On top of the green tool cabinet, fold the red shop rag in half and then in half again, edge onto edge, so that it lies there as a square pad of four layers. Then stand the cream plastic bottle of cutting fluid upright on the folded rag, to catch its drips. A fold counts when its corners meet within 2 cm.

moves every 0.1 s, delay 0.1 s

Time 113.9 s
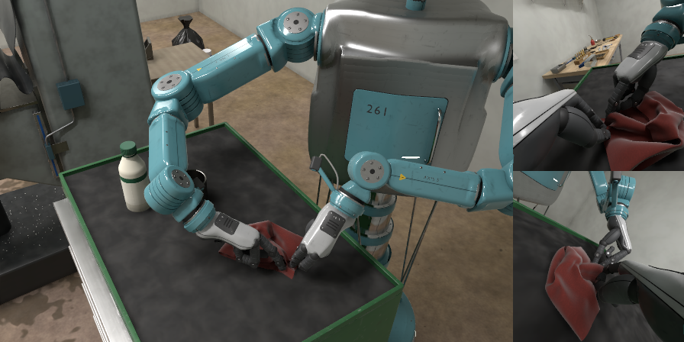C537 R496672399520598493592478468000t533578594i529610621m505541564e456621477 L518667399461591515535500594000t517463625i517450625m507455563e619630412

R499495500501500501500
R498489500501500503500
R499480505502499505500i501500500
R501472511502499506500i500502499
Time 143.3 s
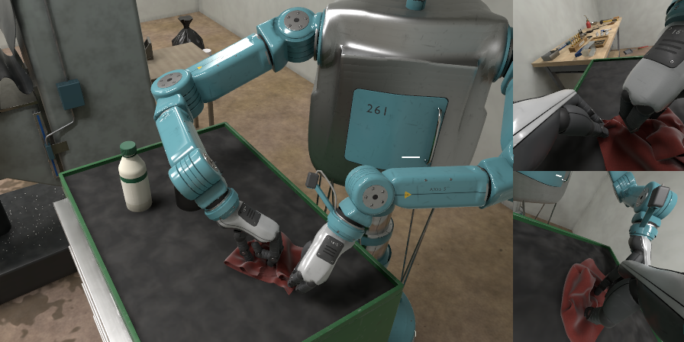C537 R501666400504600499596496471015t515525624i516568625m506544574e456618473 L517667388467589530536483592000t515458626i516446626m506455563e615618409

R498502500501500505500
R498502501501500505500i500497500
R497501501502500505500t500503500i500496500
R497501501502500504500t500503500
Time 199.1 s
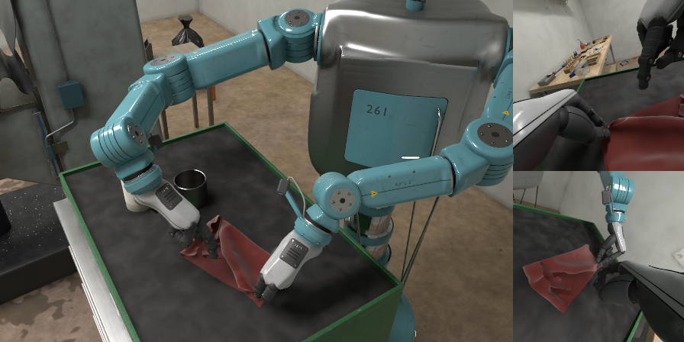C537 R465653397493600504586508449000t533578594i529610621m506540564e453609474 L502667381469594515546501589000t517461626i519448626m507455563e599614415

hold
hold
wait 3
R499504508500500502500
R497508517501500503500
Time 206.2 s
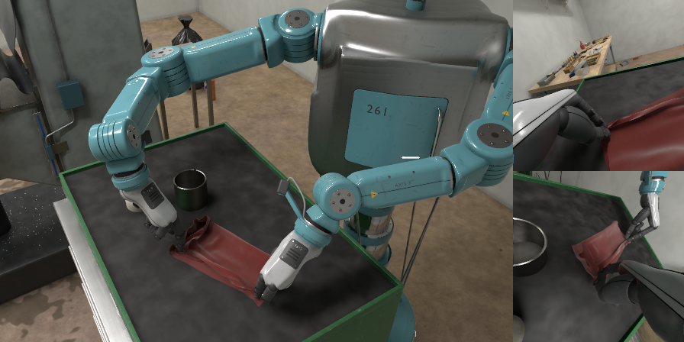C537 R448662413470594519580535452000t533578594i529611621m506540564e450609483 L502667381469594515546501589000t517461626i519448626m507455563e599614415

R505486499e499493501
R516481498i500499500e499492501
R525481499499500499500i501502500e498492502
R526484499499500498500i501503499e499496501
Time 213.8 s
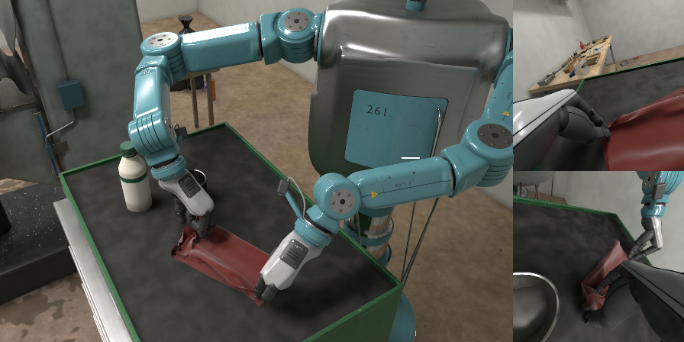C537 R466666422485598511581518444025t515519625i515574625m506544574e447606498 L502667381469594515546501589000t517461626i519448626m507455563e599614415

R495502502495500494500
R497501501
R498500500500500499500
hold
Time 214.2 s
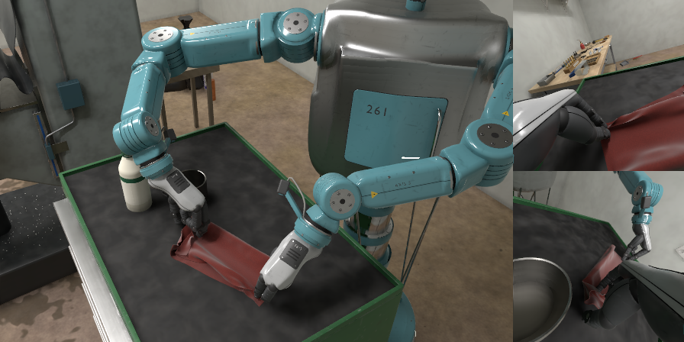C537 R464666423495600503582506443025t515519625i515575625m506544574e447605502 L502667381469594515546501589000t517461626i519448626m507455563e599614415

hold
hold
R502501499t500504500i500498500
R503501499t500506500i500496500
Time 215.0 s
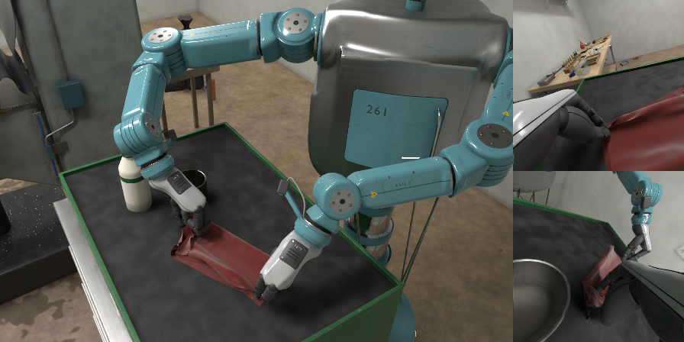C537 R465666422496600503582506443016t516526625i516570625m506543574e447606501 L502667381469594515546501589000t517461626i519448626m507455563e599614415

R502500498t500504500i500496500
R502500498t499504500i499496500
R503500498t499504500
R503500498t500505500i500496500
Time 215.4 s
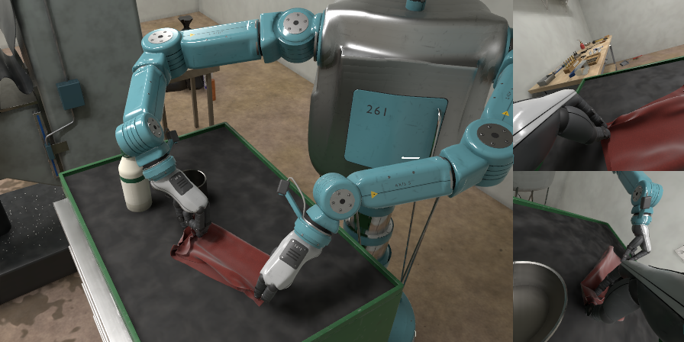C537 R466666421496600503582505443009t515531625i515566625m506543574e447606501 L502667381469594515546501589000t517461626i519448626m507455563e599614415

R502500498t500505500i500495500
R502499498t500505500
R502499498t500505500i501495500
R502499498t500505500i501495500
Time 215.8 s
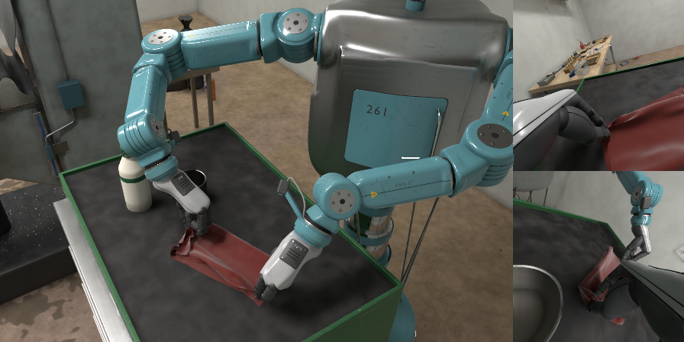C537 R468666420496600503582505443001t515536625i515561625m506543574e447606500 L502667381469594515546501589000t517461626i519448626m507455563e599614415

Rt500505500i501495500
Rt500505500i500495500
Rt500506500i500495500
Rt500506500i501494500
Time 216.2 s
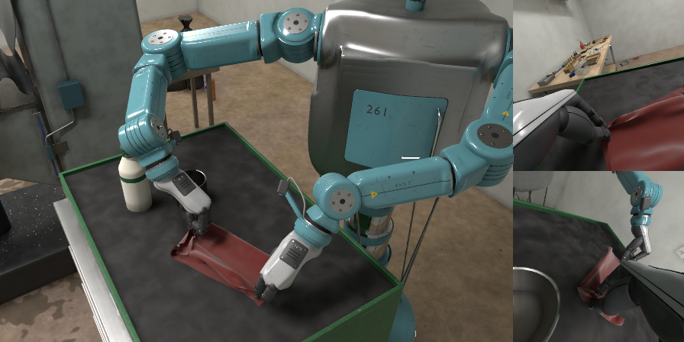C537 R468666420496600503582505443000t515541625i516557626m506543574e447606500 L502667381469594515546501589000t517461626i519448626m507455563e599614415

Rt500506499i501493499
Ri501491498
Rt500510497
Rt501516496i502487496m500500497
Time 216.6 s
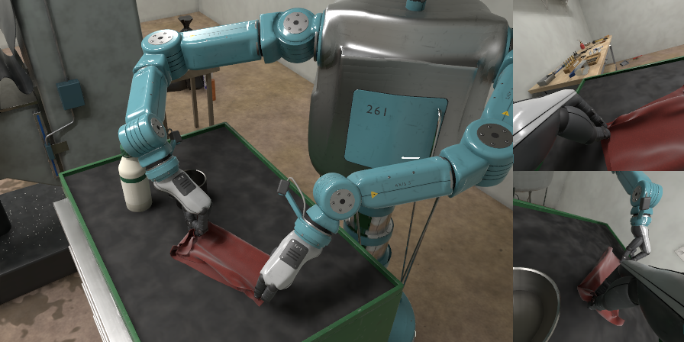C537 R468666420496600503582505443000t515540626i516555627m506543574e447606500 L502667381469594515546501589000t517461626i519448626m507455563e599614415

Rt502520494i503484494
R500499499501500501500t501520494m500500497
R500494499503500503500m500500497
R501488499504500505500m500500497
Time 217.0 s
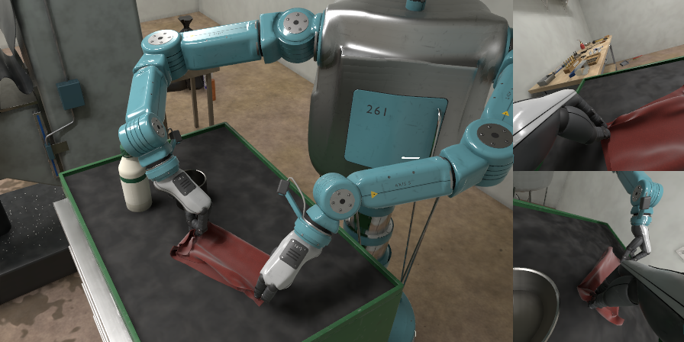C537 R468665420495600504582507443000t515542626i516556627m506544571e447606500 L502667381469594515546501589000t517461626i519448626m507455563e599614415

R501483498504500506500m500500497
R501482498503500505500m500500497
R502483497502500503500m500500497
R503486498502500502500m500500497
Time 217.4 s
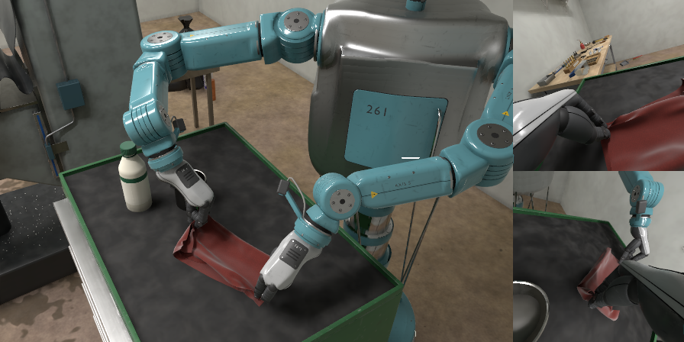C537 R468658420487599509581515444000t515543626i517557627m506545568e447606497 L502667381469594515546501589000t517461626i519448626m507455563e599614415

R502490498m500500497
R501493499m500500497
Rm500500497
R500499500m500500497
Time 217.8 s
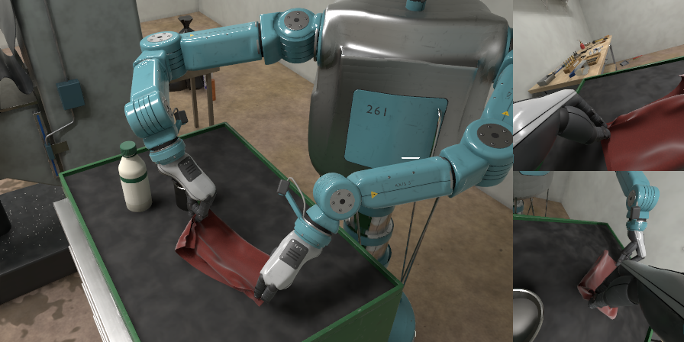C537 R469654419486598510581517444000t515543626i517557627m506545565e447605495 L502667381469594515546501589000t517461626i519448626m507455563e599614415

hold
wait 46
L500500500
L500499500
L500498500
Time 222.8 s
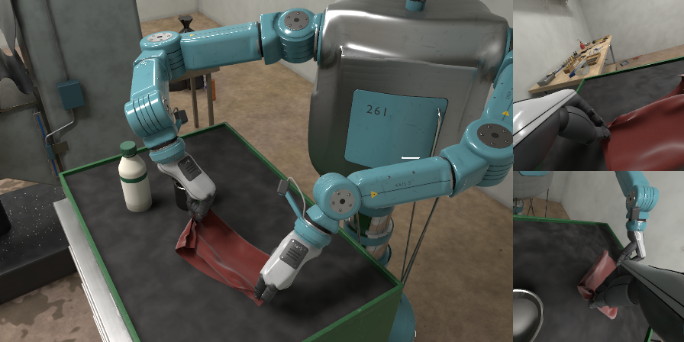C537 R469654419486599510581517444000t515543626i517557627m506545563e447605496 L502667381469594515546501589000t517461626i519448626m507455563e599614415

L500497500
hold
hold
hold
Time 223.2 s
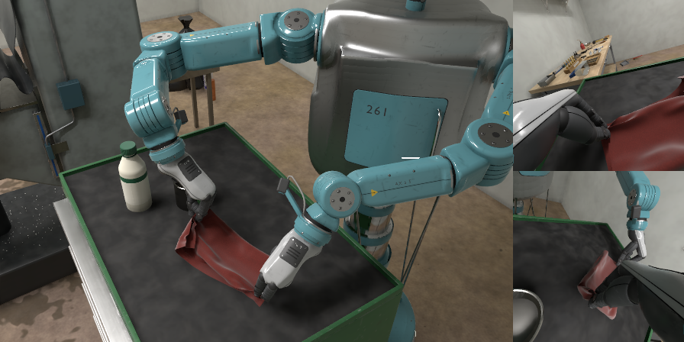C537 R469654419486599510581517444000t515543626i517557627m506545563e447605496 L502666381469594515546501589000t517461626i519448626m507455563e599613414

hold
L500499499500499500500t499487495i500513495m500500501
L499498497t499495497i499504498m500501504
L499499497t498504498i497494499m500501506
L499500498t499508499i498489499m500502508
L499500498t499509500i498488500m500501508
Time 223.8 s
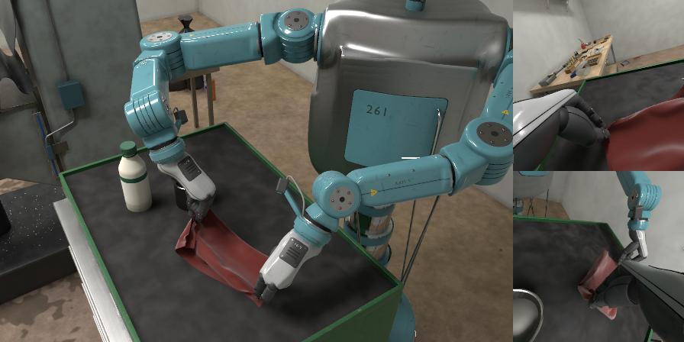C537 R469654419486599510581517444000t515543626i517557627m506545563e447605496 L502665381469594515545501589000t516462624i517447626m507456566e599613415

Lt500507500i499492500
L499498499t500502500
L500495500
L500489500
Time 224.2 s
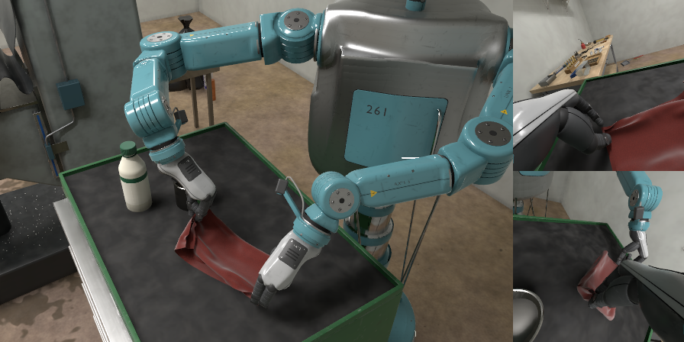C537 R469654419486599510581517444000t515543626i517557627m506545563e447605496 L502665380469594515545501589008t515470624i515436625m507457574e598613415

L502484501e504489495
L509480504
L517478506
L524479507
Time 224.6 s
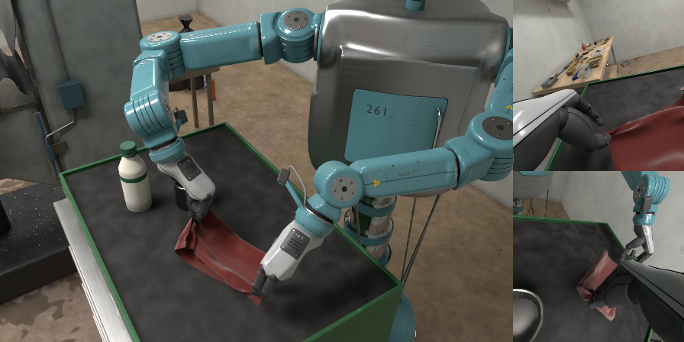C537 R469654419486599510581517444000t515543626i517557627m506545563e447605496 L503659381469594514545501589008t515470624i515436625m507457574e601609413

L526482508
L524486508
L521488507
L517491505e517492493
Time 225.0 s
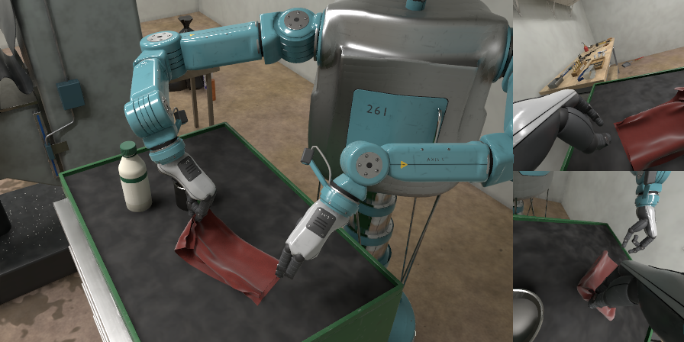C537 R469654419486599510581517444000t515543626i517557627m506545563e447605496 L513651384469594514545502589008t515470624i515436625m507457574e613606406

L512493504
L507496502
L502499501
hold
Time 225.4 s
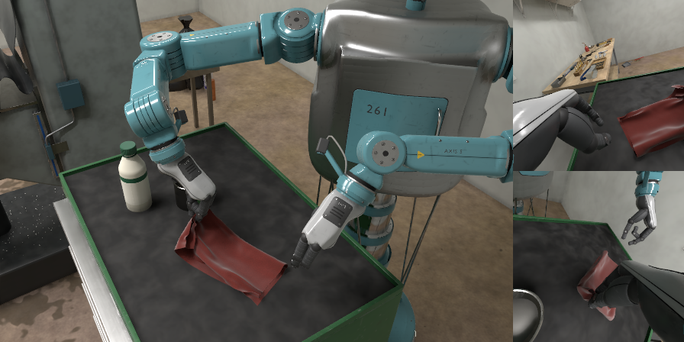C537 R469654419486599510581517444000t515543626i517557627m506545563e447605496 L519648386469594514545501589008t515470624i515436625m507457574e619604404

hold
hold
L493505500
L484510500
L475516501
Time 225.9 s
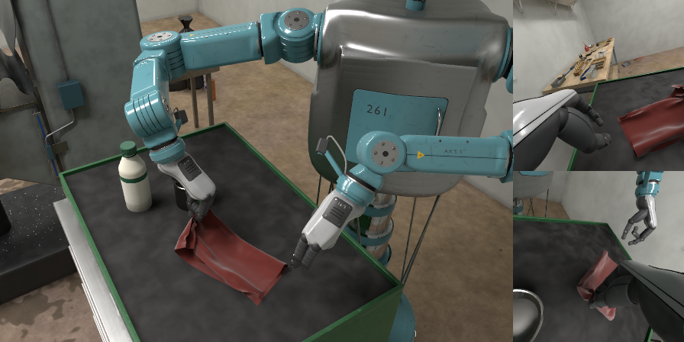C537 R469654419486598510581517444000t515543626i517557627m506545563e447605496 L518648386469594515545501589008t515470624i515436625m507457574e617604404

L471519501
L470522501
L472523500
L480521500
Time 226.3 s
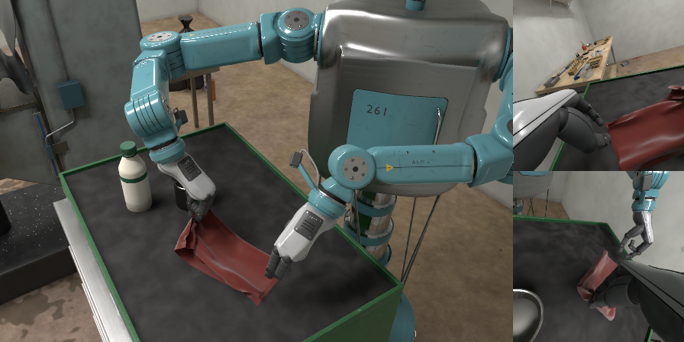C537 R469654419486598510581517444000t515543626i517557627m506545563e447605496 L506656386469594515545500589008t515470624i515436625m507457574e605609410

L489519500
L496515499
L498511499
L498507500
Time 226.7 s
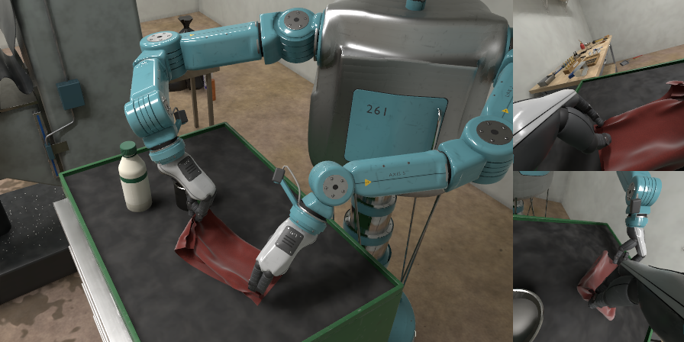C537 R469654419486598510581517444000t515543626i517557627m506545563e447605496 L500664386469594515545501589008t515470624i515436625m507457574e598613415

L499505499
L500503498500501500500
L500502498
L499501499t500497500i500502500
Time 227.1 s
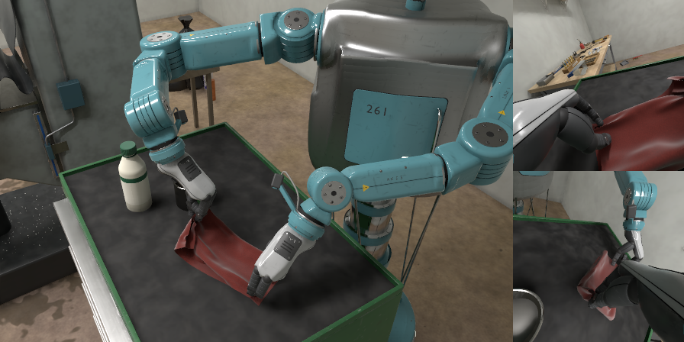C537 R469654419486599510581517444000t515543626i517557627m506545563e447605496 L500667386469594515546501589008t515470624i515436625m507457574e598614416

Lt501493499i501506499m500499498
Lt501489497i502509497m500500497
Li501507498m500500497
Lt500497499i500502499m500500497
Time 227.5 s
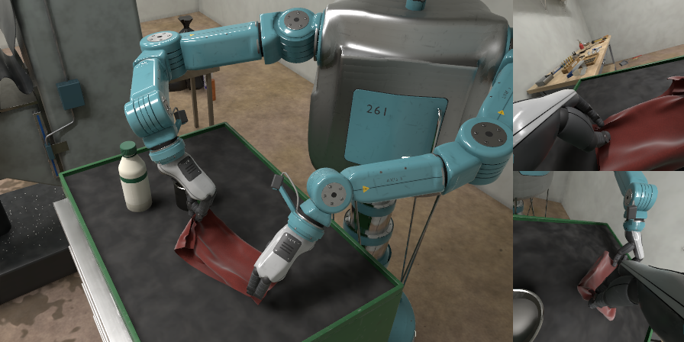C537 R469654419486599510581517444000t515543626i517557627m506545563e447605496 L500667385469594515546501589000t516464623i516441624m507456572e597614416

Lt499502501i499497501m500500497
Lt499504502i499496502m500500497
Lt499504502i499496502
hold
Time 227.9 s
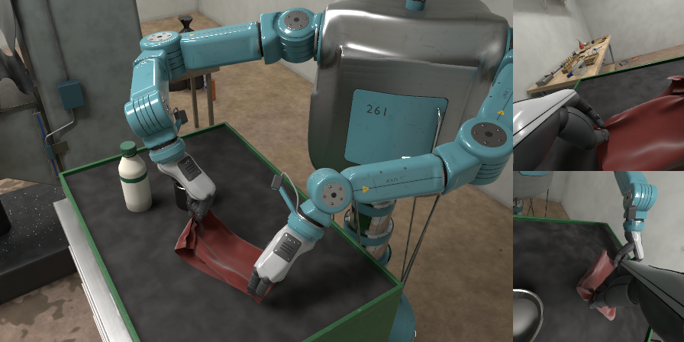C537 R469654419486599510581517444000t515543626i517557627m506545563e447605496 L500667385469594515546501589000t515463623i516441624m507457568e597614416

Lm500500501
L500501500m499500502
L501502500498499501500m499500503
L501504501495500503500e505500496
L501504501496500502500m500500502e504500497
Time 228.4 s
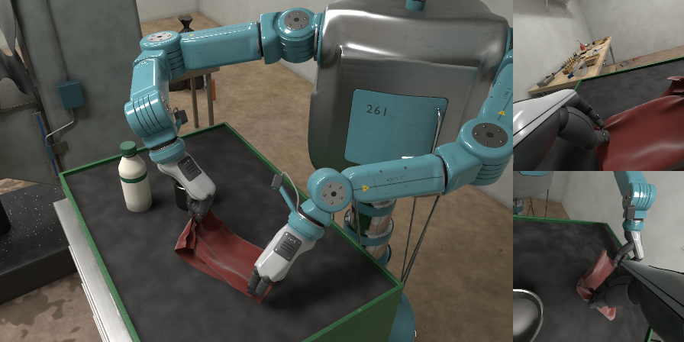C537 R469654419486599510581517444000t515543626i517557627m506545563e447605496 L500667385468594513545503589000t515464624i516441625m506457570e598614416

L500504500m500500502
hold
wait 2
L499503499t499502500i500499500
L498503498t499505501i500497501m500500501
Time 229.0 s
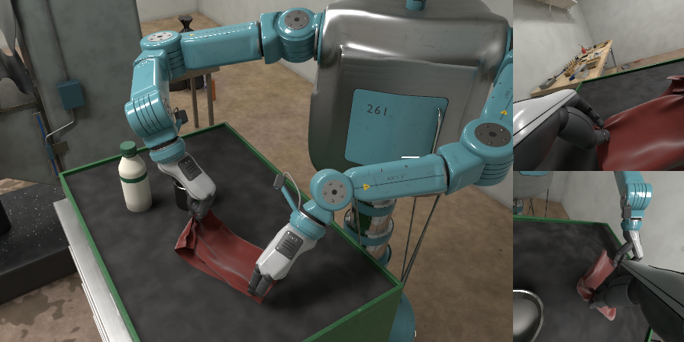C537 R469654419486599510581517444000t515543626i517557627m506545563e447605496 L500667385467594511546506589000t516463624i516440625m506457572e599614415

L498502497t499509501i499494501m500500502
L499502497t499509501i499493501
L499503497t499509501i499495500
L498503497t499509500
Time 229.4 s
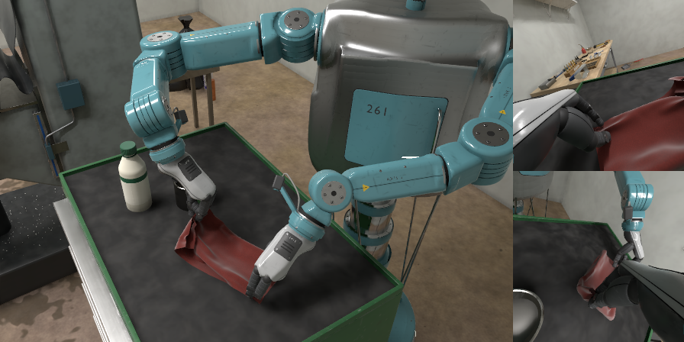C537 R469654419486599510581517444000t515543626i517557627m506545563e447605496 L499667384467594511546506589006t516467624i515435626m506457574e598614415

Lt498509500
hold
L500499500t497507501
L500495500t497507502
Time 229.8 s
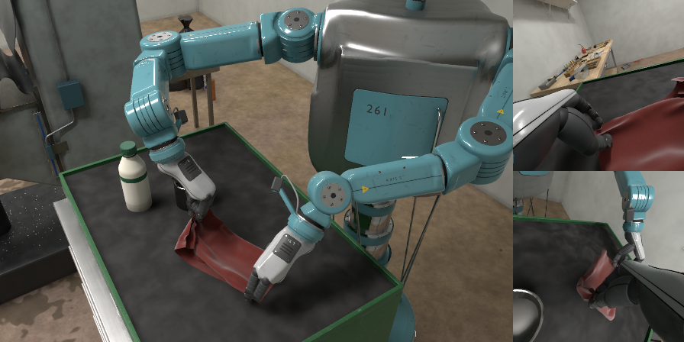C537 R469654419486599510581517444000t515543626i517557627m506545563e447605496 L499667384467594511546506589013t516473623i515433626m506457574e597614416

L500488500501500500500
L502481501503500499500t500499500
L512477501503500498500t501495500
L521475501502500498500
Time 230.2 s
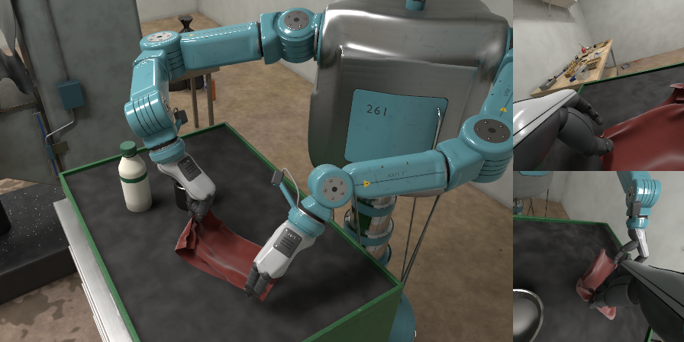C537 R469654419486599510581517444000t515543626i517557627m506545563e447605496 L499662384468594513546504589019t514479625i515433626m506457574e598611415

L525479501
L524484501501500500500e527490485
L520489501
L515492501
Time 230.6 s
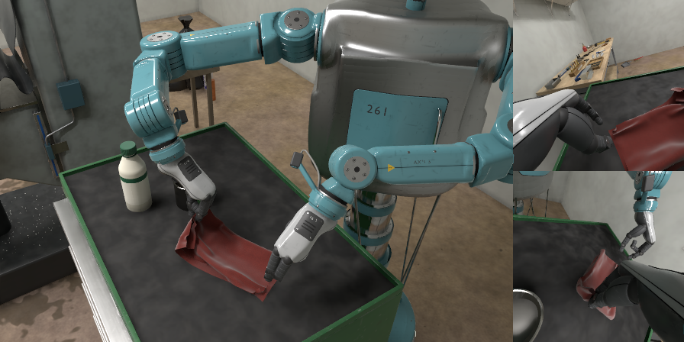C537 R469654419486599510581517444000t515543626i517557627m506545563e447605496 L509653384469594514545502589014t515474625i515433626m506457574e608607408

L508496501
hold
hold
hold
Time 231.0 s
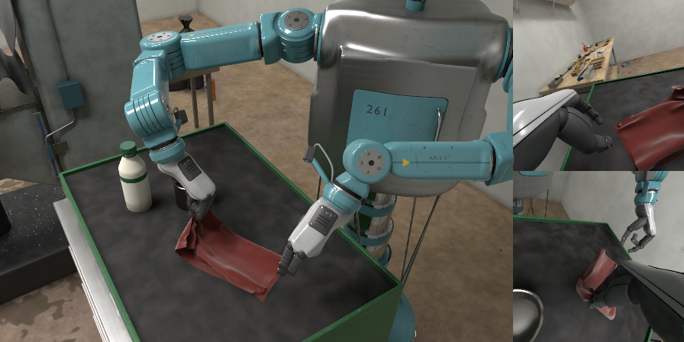C537 R469654419486599510581517444000t515543626i517557627m506545563e447605496 L513651385469594515545501589014t515474625i515433626m506457574e613606406

hold
L494503503501500500500
L487507506502500499500
L480510509503500498500
L476513511503500498500
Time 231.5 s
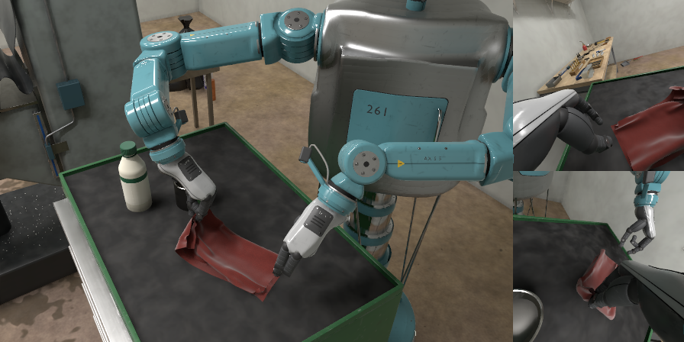C537 R469654419486598510581517444000t515543626i517557627m506545563e447605496 L510653386469594516545500589014t515474625i515433626m506457574e610606407

L476517511503500499500
L479519509502500499500
L487519505501500499500
L495516501
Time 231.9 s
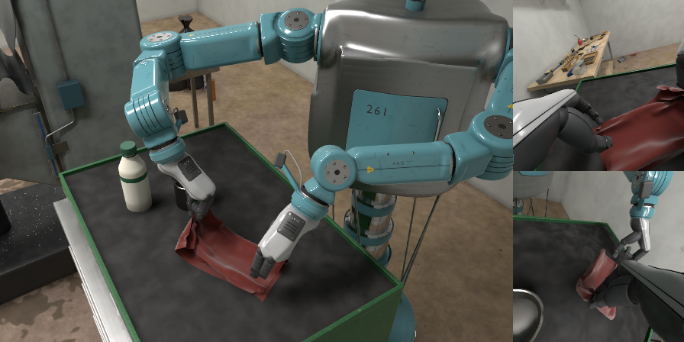C537 R469654419486598510581517444000t515543626i517557627m506545563e447605496 L501659390472594521546494589014t515474625i515433626m506457574e598610414

L500513499
L501509499
L502506498
L504503495
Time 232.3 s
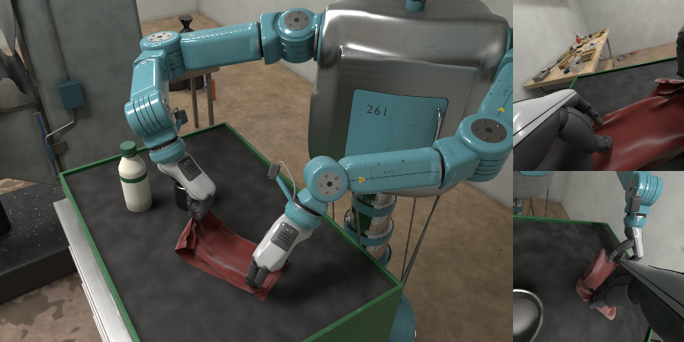C537 R469654419486599510581517444000t515543626i517557627m506545563e447605496 L500665391472594521546494589014t515474625i515433626m506457574e596612416

L506501493
L506500492e505497496
L505500491e504496497
L505500491
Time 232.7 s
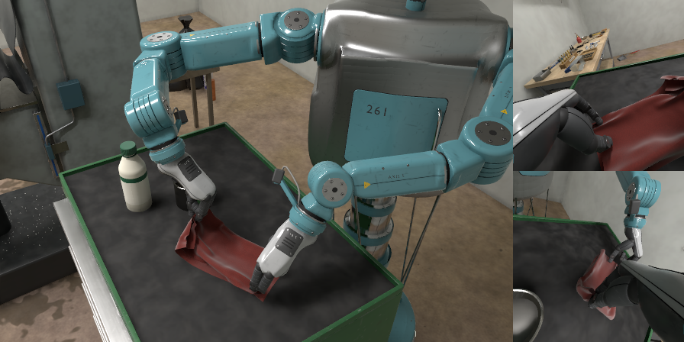C537 R469654419486599510581517444000t515543626i517557627m506545563e447605496 L502666388472594521546494589014t515474625i515433626m506457574e598613415

L504500492
L503500494
L502500497
hold
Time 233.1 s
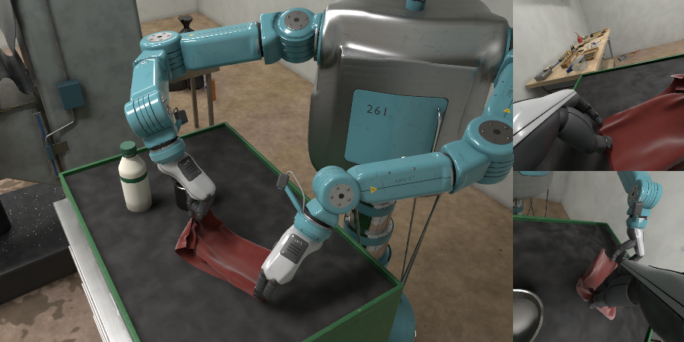C537 R469654419486599510581517444000t515543626i517557627m506545563e447605496 L503666385472594521546494589014t515474625i515433626m506457574e599612414

hold
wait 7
L500502500
L500503500
hold
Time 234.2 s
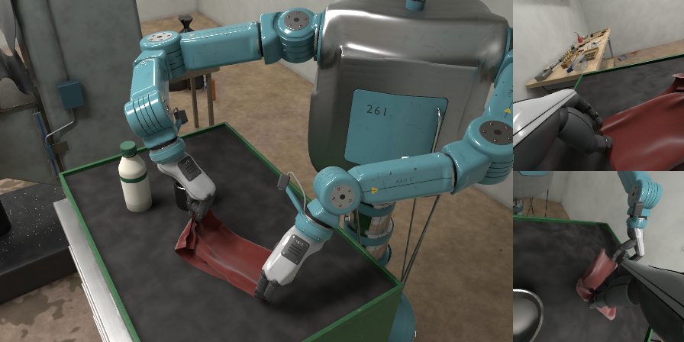C537 R469654419486599510581517444000t515543626i517557627m506545563e447605496 L504666384472594520546494589014t515474625i515433626m506457574e600612414

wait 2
Li500499500
L500497500
L500492500
L500486500
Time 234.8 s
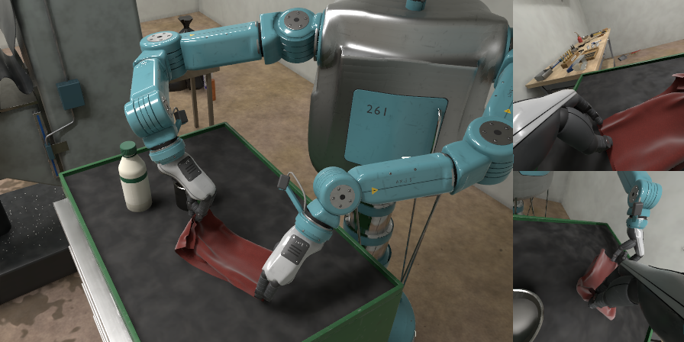C537 R469654419486599510581517444000t515543626i517557627m506545563e447605496 L504666385472594520545494589014t515474625i515433626m506457574e600612414

L501481500
L509478500
L517476500499500501500
L525479500498500502500
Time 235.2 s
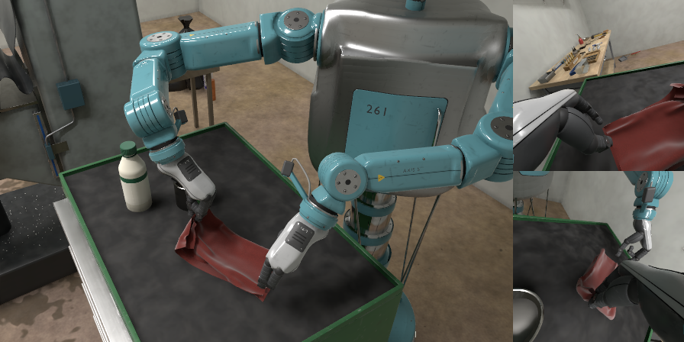C537 R469654419486599510581517444000t515543626i517557627m506545563e447605496 L506658385472594520545495589014t515474625i515432626m506457574e602609412

L529483500497500502500e534490483
L527486500
L523489500498501501500
L518491501
